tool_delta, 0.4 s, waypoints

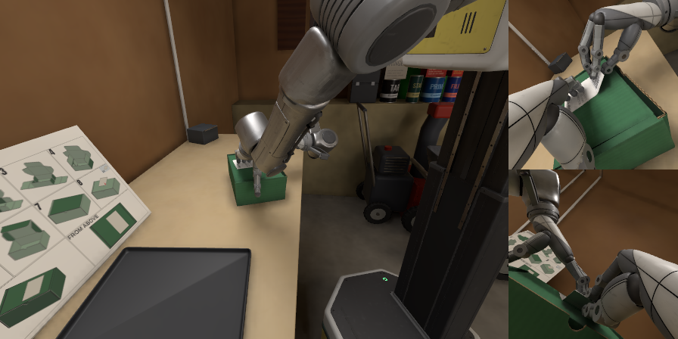R 13 311 770, -84 53 -16, -52 -85 -10, 0, tips 17 39 134, 25 51 134, 6 53 135, -11 52 132. L -18 354 671, -1 99 11, 24 11 -96, 104, tips 6 39 115, 25 -143 111, 7 -144 110, -11 -143 108. Camera 1263, -2 43 90, 100 4 0

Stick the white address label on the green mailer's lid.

R500500500500501500500t501508497i499498500m501500500r500499499 L500501506498500500499t500500500i499502501m499503502r500500500
